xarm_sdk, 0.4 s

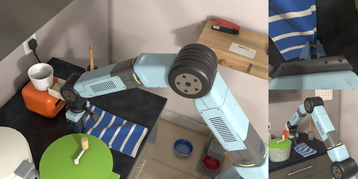R 678 -467 20, 0 0 -100, 73 69 0, 22. Camera 790 291 1024, -28 -64 -72, -93 35 6
arm.set_servo_cartesian([677.8, -466.8, 19.6, -179.9, -0.2, 133.5])
arm.set_gripper_position(202)

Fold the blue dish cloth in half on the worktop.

arm.set_servo_cartesian([653.2, -458.2, 84.1, -180.0, 0.0, 133.0])
arm.set_gripper_position(256)
